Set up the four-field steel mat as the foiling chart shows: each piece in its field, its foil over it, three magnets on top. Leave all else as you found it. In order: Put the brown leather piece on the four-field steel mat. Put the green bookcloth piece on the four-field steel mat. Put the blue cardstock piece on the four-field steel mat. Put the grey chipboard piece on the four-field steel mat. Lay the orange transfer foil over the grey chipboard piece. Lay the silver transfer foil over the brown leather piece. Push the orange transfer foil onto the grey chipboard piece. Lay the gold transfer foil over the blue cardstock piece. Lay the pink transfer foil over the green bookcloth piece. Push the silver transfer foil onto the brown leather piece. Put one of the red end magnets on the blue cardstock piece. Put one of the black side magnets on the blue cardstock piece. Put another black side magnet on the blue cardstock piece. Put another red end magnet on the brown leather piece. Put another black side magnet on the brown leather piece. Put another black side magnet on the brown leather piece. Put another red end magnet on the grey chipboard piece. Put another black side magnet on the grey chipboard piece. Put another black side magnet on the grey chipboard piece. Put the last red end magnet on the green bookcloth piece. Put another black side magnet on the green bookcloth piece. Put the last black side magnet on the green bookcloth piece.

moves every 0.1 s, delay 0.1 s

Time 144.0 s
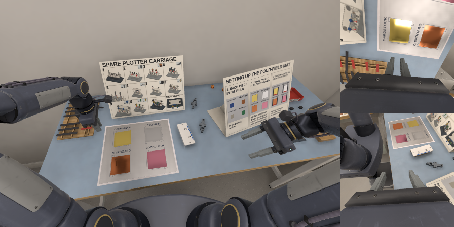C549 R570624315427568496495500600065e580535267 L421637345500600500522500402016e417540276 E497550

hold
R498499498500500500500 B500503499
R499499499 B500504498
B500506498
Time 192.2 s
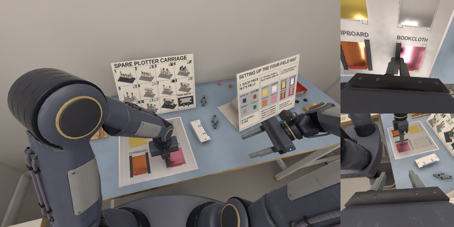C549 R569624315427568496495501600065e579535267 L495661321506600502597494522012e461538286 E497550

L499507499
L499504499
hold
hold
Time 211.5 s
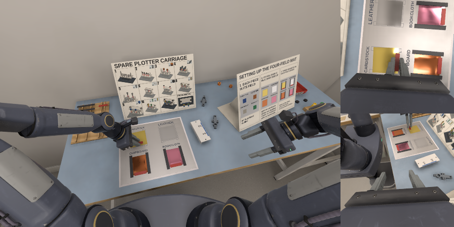C549 R569624315427568496495501600065e579535267 L462660338540591515522506403012e409548287 E497550

L500507499
hold
L500501499
hold
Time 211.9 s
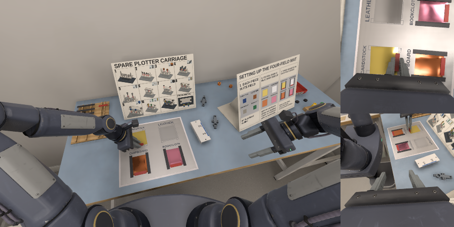C549 R569624315427568496495501600065e579535267 L462663338540591515522506403012e409549289 E497550

hold
hold
L500499500500500500508
hold
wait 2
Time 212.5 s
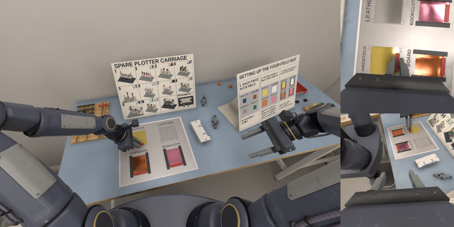C549 R569624315427568496495501600065e579535267 L462663338540591515522506403016e409549289 E497550

hold
hold
L498494499
L496484500
L488479505500500501500
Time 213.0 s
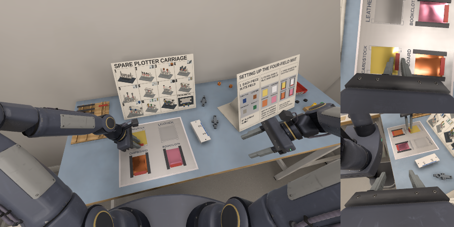C549 R569624315427568496495501600065e579535267 L461660338540591515522506403020e409548286 E497550

L474481512499500504500
L461488518498500506500
L449493524497500507500
L442496527497500508500
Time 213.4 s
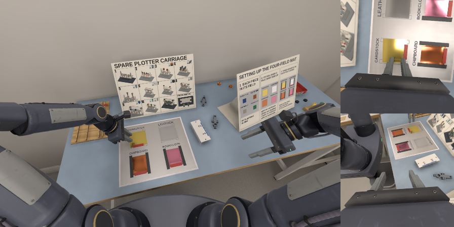C549 R569624315427568496495501600065e579535267 L450655344534593513522506403020e408546283 E497550

L440497528496500509500
L441497527497499509500
L442496527497499509500
L441496527497500509500
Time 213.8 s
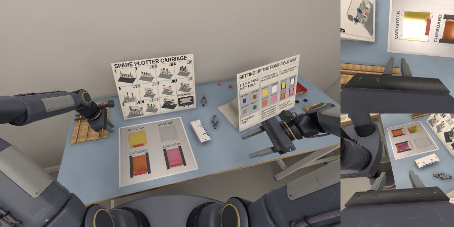C549 R569624315427568496495501600065e579535267 L422653357521597508522503402020e405551288 E497550

L442496527497500509500
L442496527497499509500
L441496528497499509500
L444497527497500509500
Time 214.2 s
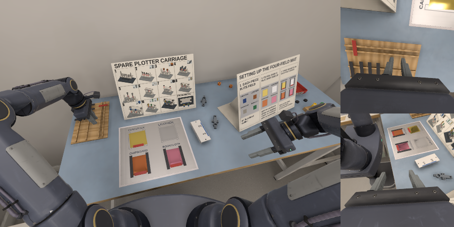C549 R569624315427568496495501600065e579535267 L398652368510600503522501402020e403559296 E497550

L447499525498500508500
L460504519499500507500
L478512510499500504500
L492513504
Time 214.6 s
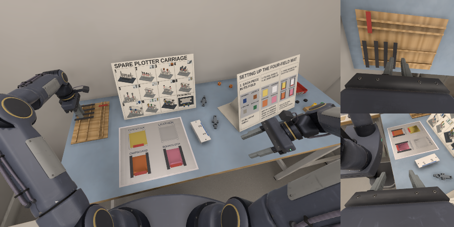C549 R569624315427568496495501600065e579535266 L382653376501600500522500402020e402568304 E497550

L497508501
L499502500
hold
L501500499
hold
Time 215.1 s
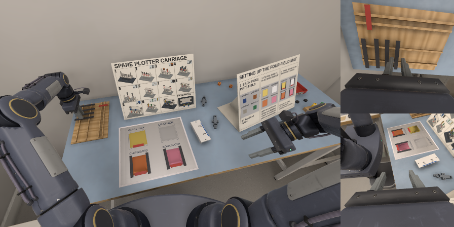C549 R569624315427568496495501600065e579535266 L380656377500600500522500402020e401571306 E497550

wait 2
L500506499
L500512499
L500514499
L500510499
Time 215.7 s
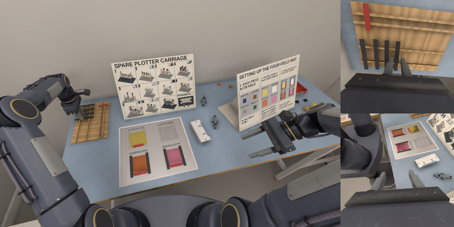C549 R569624315427568496495501600065e579535266 L381659377500600500522500402020e401573307 E497550

L500505499
L501502499
hold
hold
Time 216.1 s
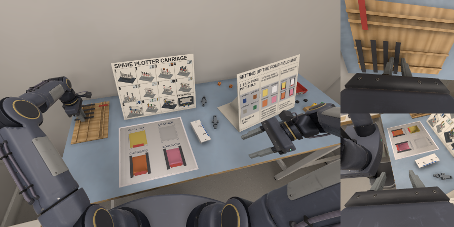C549 R569624315427568496495501600065e579535266 L381662377500600500522500402020e400573307 E497550

hold
L500499499500500500489
hold
hold
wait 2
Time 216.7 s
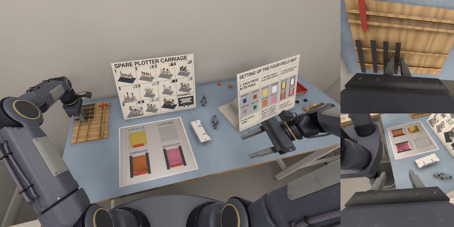C549 R569624315427568496495501600065e579535266 L381662377500600500522500402012e400573307 E497550

hold
L501494499501499500500
L504484497501497500500
L513480493500492500500
L525486487499484500500
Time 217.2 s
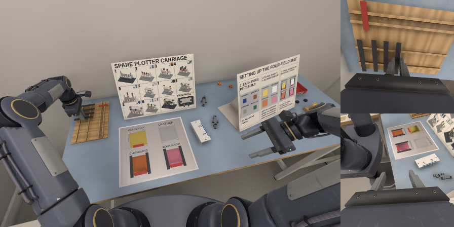C549 R569624315427568496495501600065e579535266 L381659377500600501524500403012e401571306 E497550

L535493483499477499500
L543496479499472499500
L547497477499469499500
L549498476499468498500
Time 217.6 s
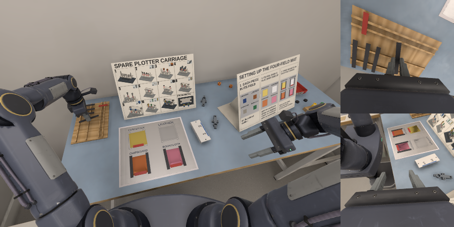C549 R569624315427568496495501600065e579535266 L397655369501600500556499417012e408558300 E497550

L548498476499468498500
L549499476499468498500
L548498477499469499500
L547498477499468499500
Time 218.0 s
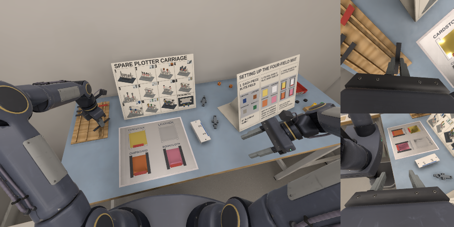C549 R569624315427568496495501600065e579535266 L417655360503600500587497450012e417550296 E497550

L547498477499468498500
L547499476499468498500
L546499477499469498500
L545500478500471499500
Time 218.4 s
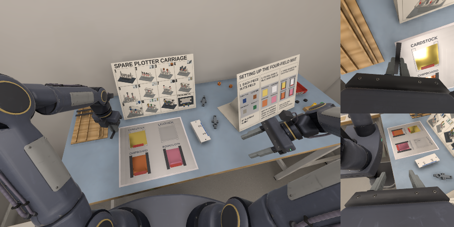C549 R569624315427568496495501600065e579535267 L436655351505600500600495494012e426543292 E497550

L534504483500478499500
L520513489500486499500
L508515495499493499500
L502510498
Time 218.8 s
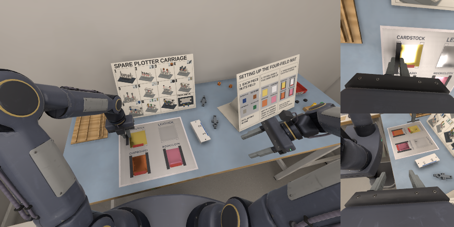C549 R569624315427568496495501600065e579535267 L448657345506600502598494520012e431542292 E497550

L501503499
L500500499
hold
hold
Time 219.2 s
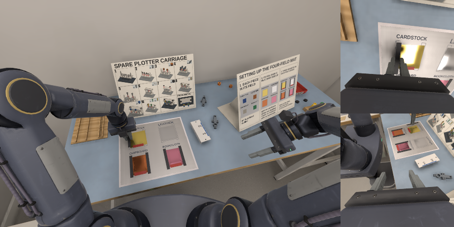C549 R569624315427568496495501600065e579535267 L449660345506600501597494522012e431543293 E497550

hold
L500504500
L500509500
L500510499
L500508499
hold
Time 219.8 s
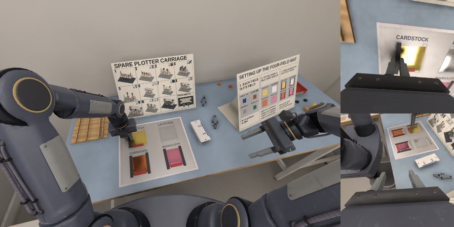C549 R569624315427568496495501600065e579535267 L449663345506600501597494522012e432544296 E497550

L499501499
L499500499
hold
hold
hold
